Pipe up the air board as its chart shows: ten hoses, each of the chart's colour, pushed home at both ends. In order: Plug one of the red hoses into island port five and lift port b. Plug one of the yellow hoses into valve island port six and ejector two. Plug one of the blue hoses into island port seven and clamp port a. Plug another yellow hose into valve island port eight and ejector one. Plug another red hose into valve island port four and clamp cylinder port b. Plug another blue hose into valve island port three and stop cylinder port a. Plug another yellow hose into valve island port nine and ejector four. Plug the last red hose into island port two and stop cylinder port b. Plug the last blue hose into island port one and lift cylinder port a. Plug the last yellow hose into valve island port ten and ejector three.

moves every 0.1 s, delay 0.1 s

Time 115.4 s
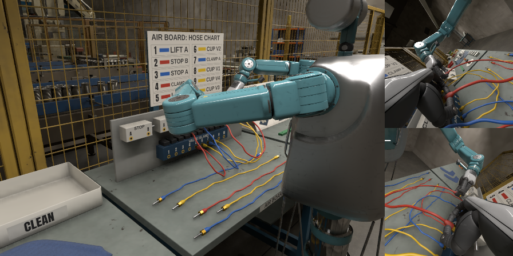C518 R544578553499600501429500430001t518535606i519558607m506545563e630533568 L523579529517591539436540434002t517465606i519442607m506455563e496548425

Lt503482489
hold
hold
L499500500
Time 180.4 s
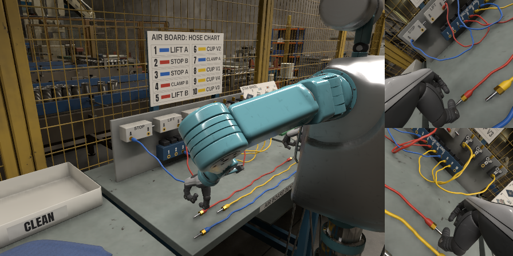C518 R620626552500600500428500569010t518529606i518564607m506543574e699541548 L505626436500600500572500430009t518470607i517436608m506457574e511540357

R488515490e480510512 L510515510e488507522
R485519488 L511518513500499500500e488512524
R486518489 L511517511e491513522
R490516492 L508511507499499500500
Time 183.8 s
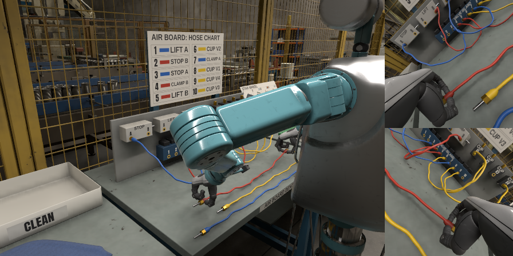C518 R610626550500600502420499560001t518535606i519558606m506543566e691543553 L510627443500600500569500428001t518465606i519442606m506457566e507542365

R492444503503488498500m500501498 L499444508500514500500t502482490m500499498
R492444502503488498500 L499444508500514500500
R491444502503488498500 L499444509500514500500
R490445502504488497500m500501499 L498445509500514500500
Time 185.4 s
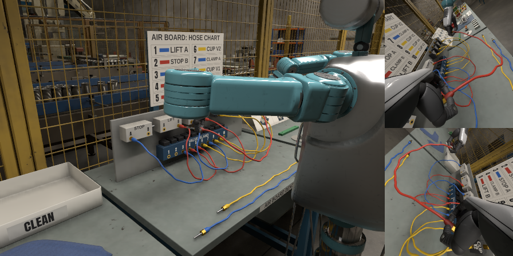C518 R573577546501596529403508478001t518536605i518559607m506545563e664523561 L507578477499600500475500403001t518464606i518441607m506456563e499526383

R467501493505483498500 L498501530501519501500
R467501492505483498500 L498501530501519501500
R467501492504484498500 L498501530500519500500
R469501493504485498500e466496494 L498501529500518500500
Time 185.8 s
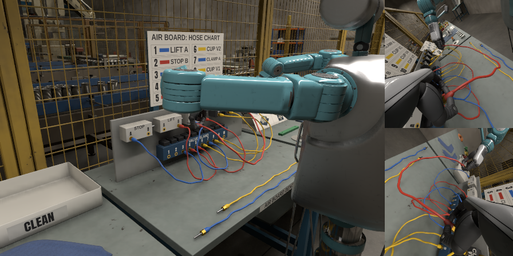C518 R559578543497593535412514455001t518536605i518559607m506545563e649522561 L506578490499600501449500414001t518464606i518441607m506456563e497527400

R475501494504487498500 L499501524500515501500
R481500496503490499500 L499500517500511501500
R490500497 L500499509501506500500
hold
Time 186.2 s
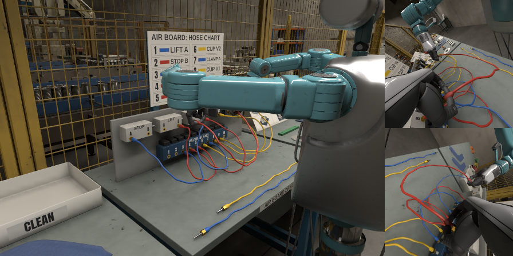C518 R548578540492592539422519440001t518536605i518559607m506545563e637521558 L505578500499600501431500428001t518464606i518441607m506456563e498529415

Rt502517490i504483489
L500500499500500501500
hold
hold
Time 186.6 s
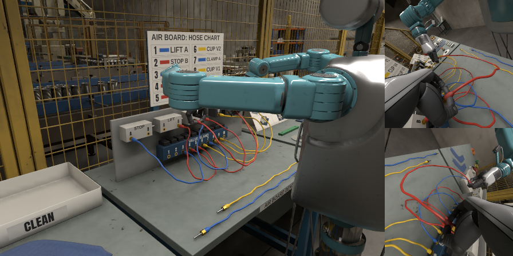C518 R547578540492592539423519439001t518536605i518559607m506545563e636521558 L505578501498600501429500429001t518464606i518441607m506456563e499530416

B501501500
R500500500 B506509500
B514522500
L496502500500500499500 B522534500
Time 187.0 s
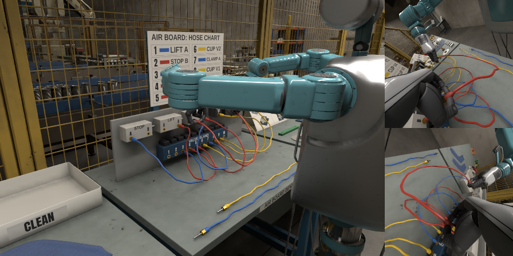C518 R546578540491592539423519439001t518536605i518559607m506545563e634521558 L504578501498600501429499429001t518464606i518441607m506456563e497530415

B528541500
L498501500 B530544500
B529543500
B525537500
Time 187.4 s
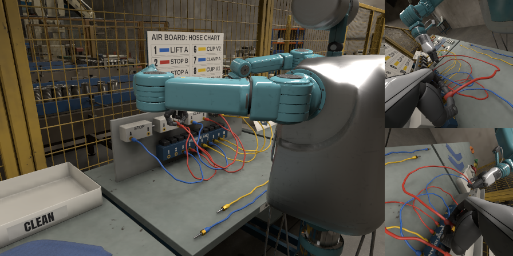C518 R525578535492592539423519439001t518536605i518559607m506545563e614522554 L483579496499600501429500429001t518464606i518441607m506456563e477530411

B518527500
B509514500
hold
hold
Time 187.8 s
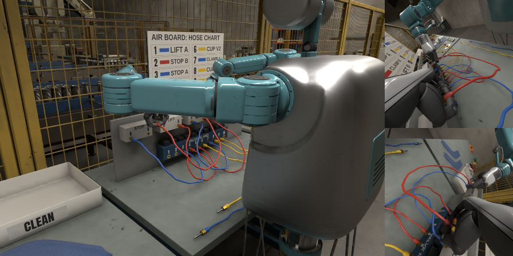C518 R509579532492592539423519440001t518536605i518559607m506545563e599521550 L467579493499600501429500429001t518464606i518441607m506456563e462530408

hold
hold
hold
hold
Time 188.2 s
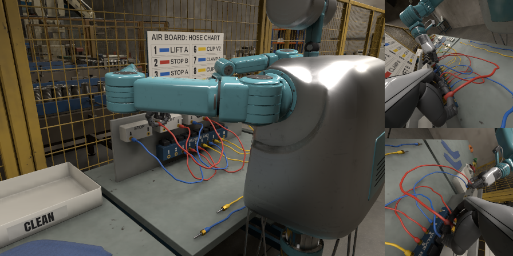C518 R511578532492592539423519440001t518536605i518559607m506545563e600521551 L469579493499600501429500429001t518464606i518441607m506456563e462530408

hold
R500514500 L500501501
R499530500 L499502501
R500544500 L499504502
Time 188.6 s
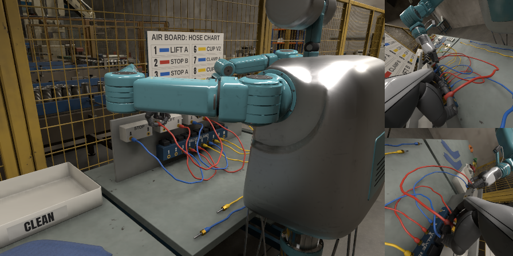C518 R511582532492592539423519440001t518536605i518559607m506545563e599525551 L469579494499600501429500429001t518464606i518441607m506456563e462530409

R500552501 L499504502
R500557501e495527499 L499504502
R499557500e492525497 L498504502
R493552494500499500500e485528493 L498505502
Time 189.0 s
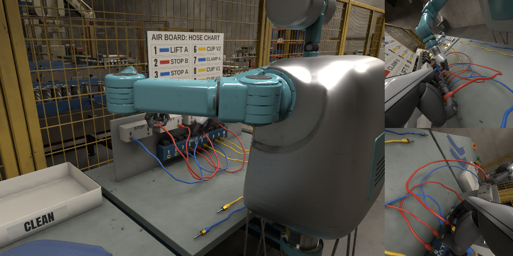C518 R510601533492592539423519440001t518536605i518559607m506545563e597533551 L468580494499600501429500429001t518464606i518441607m506456563e462531409

R486544488e478527489 L498506502
R477529480 L499507501
R469516475 L498509501
R465513480 L498512501
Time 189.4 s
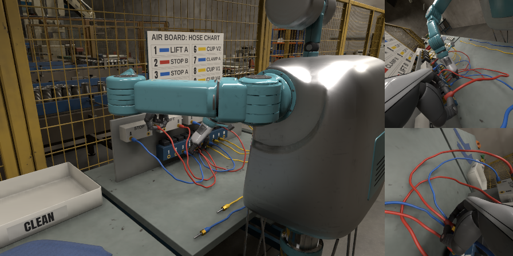C518 R505620528492592539423519439001t518536605i518559607m506545563e589543546 L468583495499600501429500429001t518464606i518441607m506456563e463532410

R467517491 L498516502
R477522499 L499521502
R487523502 L499523502
R494518500 L498516501
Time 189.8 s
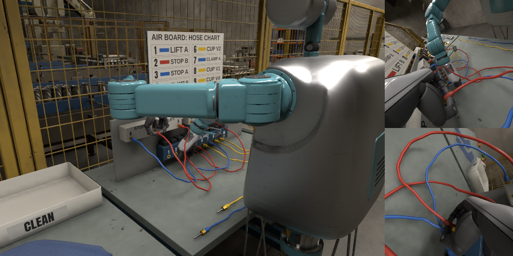C518 R492627523492592539423519439002t517535605i518558607m506545563e576551537 L467591496499600501429500429001t518464606i518441607m506456563e463537412

R498509501
hold
hold
hold
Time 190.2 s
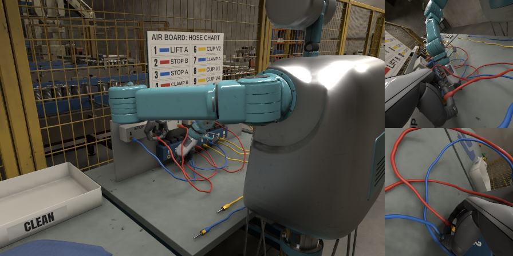C518 R491630523491592539423519439002t517535605i518558607m506545563e576552536 L467593496499600501429500429001t518464606i518441607m506456563e463538412

hold
L500500500
hold
hold
R499501502 L498500502
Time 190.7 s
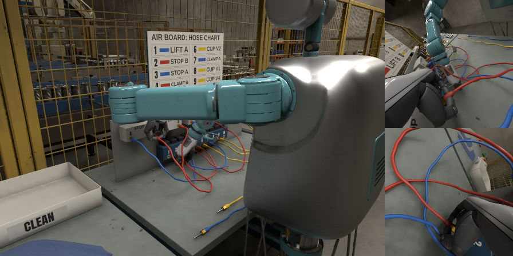C518 R491630523491592539423519439002t517535605i518558607m506545563e576552536 L467593496499600501429500429001t518464606i518441607m506456563e463538412

R498501504 L496500504
R497500505500501499500 L496500505
R497499505 L496499505
R497499505 L496499504
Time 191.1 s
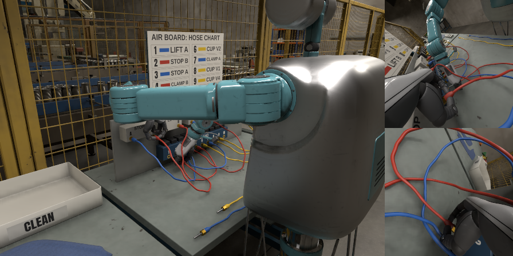C518 R490630524492592539423520440002t518535605i518558607m506545563e575552535 L465593497499600501429500429001t518464606i518441607m506456563e464538414

R497498505 L497500504
R497499504 L497500503
hold
hold
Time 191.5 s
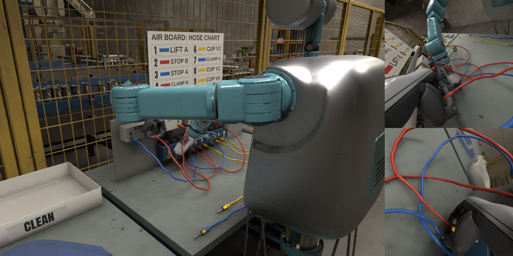C518 R489630525492591540423519440001t518535605i519557607m506545563e574552534 L464593498499600501429500429001t518464606i518441607m506456563e464538415

hold
hold
hold
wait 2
R501498501500498500500i503485491 Lt501484491m500499499
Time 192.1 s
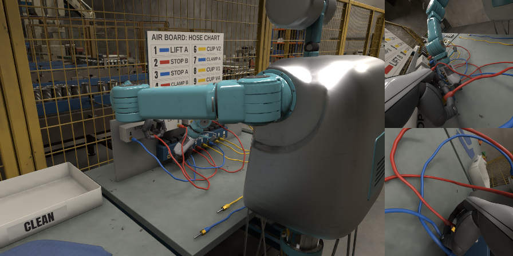C518 R488630525492591540423519440001t518535605i519557606m506545563e574552534 L464593499499600501429500429001t518464606i518441607m506456563e464538416

R501495500500496500500t502515492i503486493 L499500501t501487493i503514492
R501494500500495500500t501514494i502488494 L499499501t501488494i503513493
R500493500501495500500t501513494 L499498501t501489494i502512494
R500491501501495501500t501512494i502489494 L499498502t501490494i502511494
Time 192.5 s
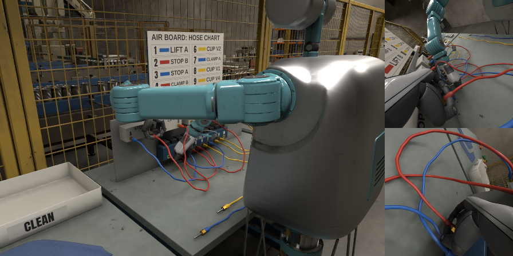C518 R489628525489591539426519436001t518535606i520558607m506545563e575552535 L464593499499600501429500429002t518465606i518441607m506455562e464538416

R499490501502494501500t501512494e501492503 L499498502t501490495
R496492503503495502500i499490494e499492502 L497498504t501491495i502510495
R494494505503496502500 L495499505i502509495
R496496505502498502500t500511495 L496500504
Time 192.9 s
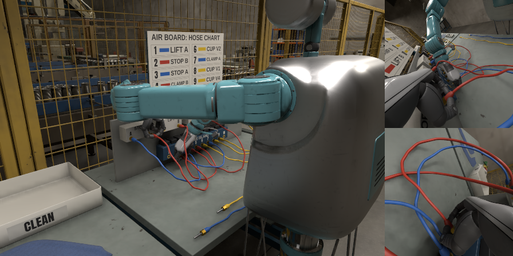C518 R488625526484590541430519431002t519535606i518558608m506545563e576550537 L463592500499600501429500429002t518465606i518442607m506455562e465538417

R496496505t500511495i502490494 L497500503t500491495
R498498503
hold
Rt500510496i502489495 Li501508496
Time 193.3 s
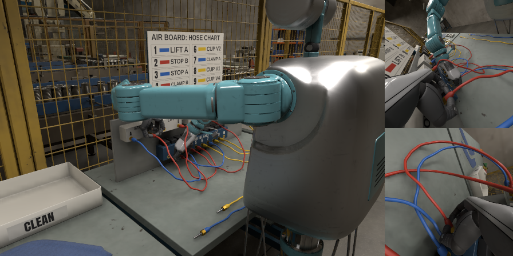C518 R488625526482589541431518430001t519535605i518559608m506545563e576549537 L462592500499600501429500429002t518466606i519442607m506455562e465538418

hold
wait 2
Rt500509496i502491495m500500501 Lt500495498i501504498
Rt499503498i501497497m500499505 Lt500501500i500501500
Rt499497502i500503499m500498508 L499499501i500499500
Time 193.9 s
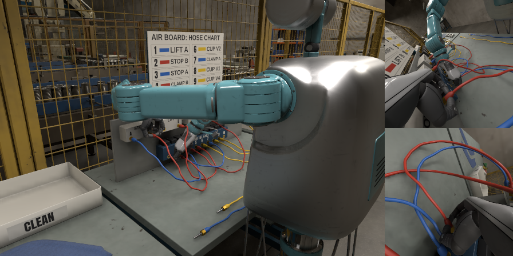C518 R488625526482589541431518430002t519535605i519559608m506545564e576549537 L463592501499600501429500429003t518466607i519441607m506455562e465538418

Rt499495501i499506500m500500506 Lt500501500i500498500
Rt499494501m500500506 L499500501t500502499
Rt499495500i499504500m500500505 Lt500503500i500498499
Rt499496500i500501500m500499503 Lt500504501i500498500
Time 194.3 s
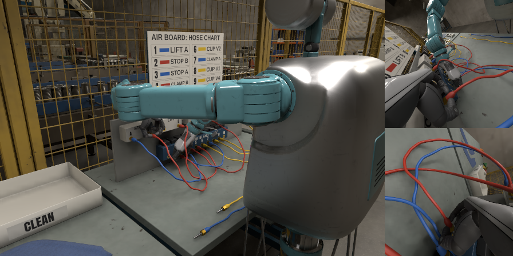C518 R487625527481589542431518430008t518530606i518564608m506544572e576549537 L462592501499600502429500429006t519468606i518439607m506455562e465538419

Rt498497501m500500502 Lt499502500i499498500m500501502
R502499499 L502501498t499500500i499498501m500501507e499496498
R506500494t499499501 L506501494m500501508
R510500490 L509501491m500501507
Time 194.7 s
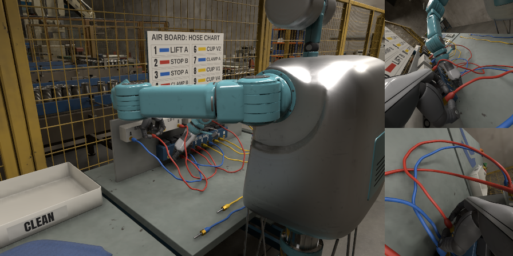C518 R488625526481589542431518430011t517528607i518565608m506543574e576549537 L463592500499600501429500429009t518470607i518437607m506456568e465537417

R511500489 L510501490i500499500m500500506
R508500492t500501500 L507501493m500500502
R504501496 Lm500500502
Lm500500502
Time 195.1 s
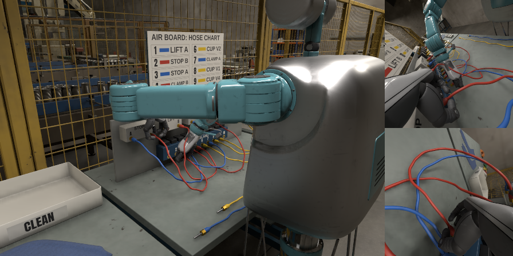C518 R491625522482589542431519430010t517529607i518565608m506544574e578548539 L466593497499600501429500429009t518470607i518436608m506457572e464537413

L500500500
Rt500505500i500495500 Lt500495500i500505500
Rt501505500
Ri501495500
Ri501495500 Li501505500
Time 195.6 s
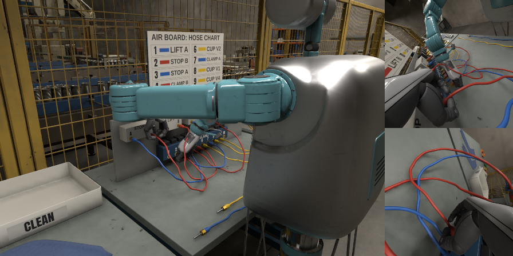C518 R491625522482589542431519430005t517532607i518561608m506544574e578548539 L466593497499600501429500429004t518467607i518439608m506457574e464537413

Rt500501500i500495500 Li501505500
Rt500501500i500495500 Lt500499500i501505500
Rt500502500i500495500 Lt500498500i500505500
Rt500503500i501495500 Lt500497500i500505500
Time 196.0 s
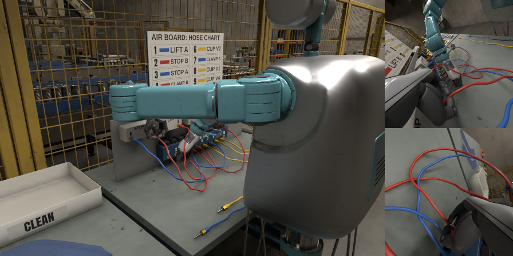C518 R491625522482589542431519430000t517535607i519555608m506544574e578548539 L466593497499600501429500429000t518465607i519445608m506457574e464537413

Rt500504500i501495499 Lt500496499i501505499
Rt500504499i501494498 Lt500496499i501505498
Rt500502499i500499499 L500500500t500499499i500501499
Rt501508495i502492495m500500498 Lt501492495i501508495m500500498
R498501502t502515491i503485490m500500497 L499500502t502484490i503514490m500500497
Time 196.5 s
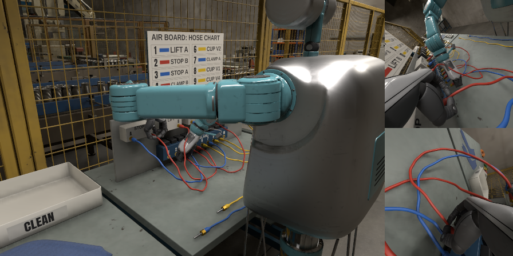C518 R491625522482589542431519430000t518536607i519554609m506544574e578548539 L466592497499600501429500429000t518464607i519447609m506457574e464537413

R495501505t503521486i504480485 L496500505t503479486i505519486
R493501507t502520487i502481486m500500497 L494500506i504518487m500500497
R492500509m500500497 L493500507500500500500t502480487m500500497
R491500510m500500497 L492500508m500500497
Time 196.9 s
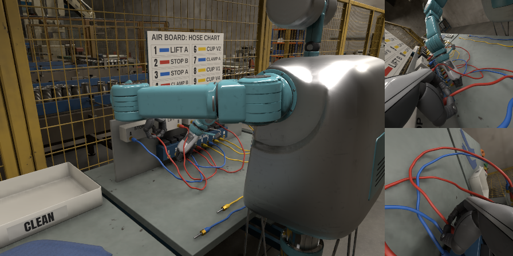C518 R490625523482589542431519430000t518537606i519553608m506544571e577549538 L466592498499600501429500429000t518463606i519448607m506457571e464537415

R491501510m500500497 L492499509m500500497
R490501512m500500497 L490499509m500500497
R489501513m500500497 L490500510m500500497
R490501512i504482488m500500497 L492501508m500500497
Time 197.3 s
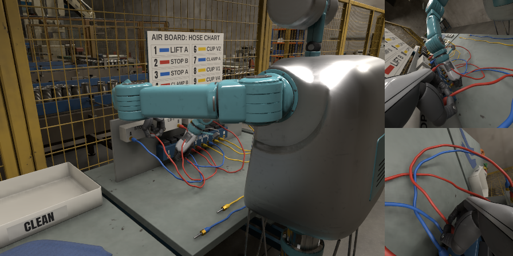C518 R488625525482589542431519430000t519537606i519552607m506544568e576550536 L464592500499600501429500430000t518463606i519448607m507456568e465538418

Rm500500497 L494501506m500500497
hold
Rm500501498 Lm500499498
hold
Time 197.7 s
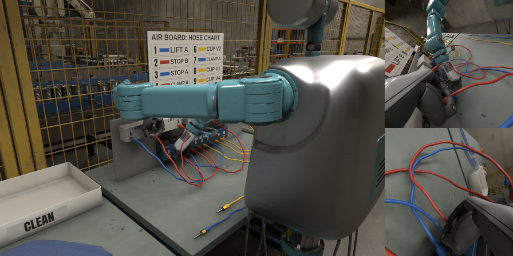C518 R487625526481589542431519430000t518537606i519552607m507544563e575550536 L463592501499600501429500430000t518463606i519448607m507456563e466538420

R496501507t502519489 Lt502481488m500499499
R499502504t501514492i503488492m500500502 L498500502t501486492i502511492m500500502
R502502500t500503498i500501498m500500504 L501500499t500497497i500499497m500501507
R501502500t499495501i499510501m500499510 Lt499505501i498490500m500502508
R501500500t499494501i498511501 L500498500t499507501i498489500m500500506
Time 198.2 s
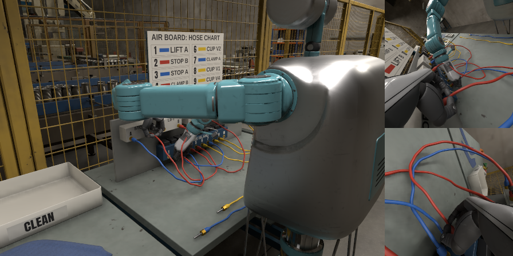C518 R487625526482589542431519430000t518536605i519553607m507544565e576550537 L464592500498600501429500429000t518463606i520447607m507456565e465538418

R503491497t499493502i498511502 L504490497t499508501i498489501m500500502
R507481493t499495501i499504500e504483508 L507482493i499495501m500500502
R509468491m500500502 L509479491t500501500i500499501m500500502e495486487
R509458490t500499500i500498500 L510482490t500499500m500500503
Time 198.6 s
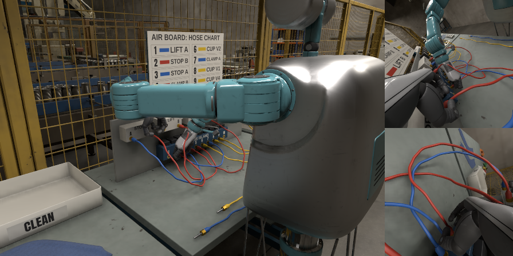C518 R489621525482589542431519430009t517530606i517565608m507544573e577547539 L465588499499600501429500429009t517470607i518435608m507457571e464536415

R508451491 L508486491i500502500
R507446490t500501500i500499500 L508489491
R508444490t500501500 L508490491
R510445492500501499500t500502500e510466505 L507489490500499500500
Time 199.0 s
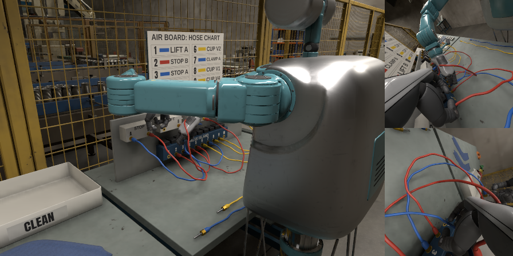C518 R493599520482589542431518430009t517530607i518563608m507544575e582532544 L469581495499600501429500429008t517470607i518437608m507457574e462531409

R518450497499505500500t500502499i500498499m500500499e517466507 L506490485500496500500t500499500
R527456502497509501500t500502500i500499500 L504493479500492499500i500501500
R536467505496513502500t500503499i500496499 L502496472500488499500t500499499i500503499
R542478508495515503500t501506497i501494497m500500497 L499497467500485500500t500499500i500502500
